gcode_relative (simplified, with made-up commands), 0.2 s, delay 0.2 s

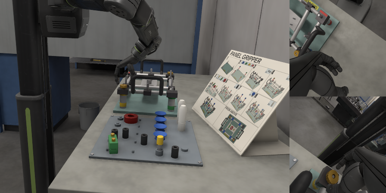R 300 -179 114, 0 0 -100, -97 24 0, 24, tips 13 14 104, 12 65 106, 5 37 62, -8 34 55, -18 33 50. L 451 348 202, 29 66 -69, 9 70 71, 32, tips 12 -17 104, 20 -61 106, 5 -62 105, -8 -34 55, -18 -33 50. Base. Camera 280 -1235 364, 10 96 -28, 100 -9 5

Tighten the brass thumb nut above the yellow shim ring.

T1 G91 G1 X0.2 Y0.0 Z-0.7 A0.0 B0.0 C0.0 S23.5
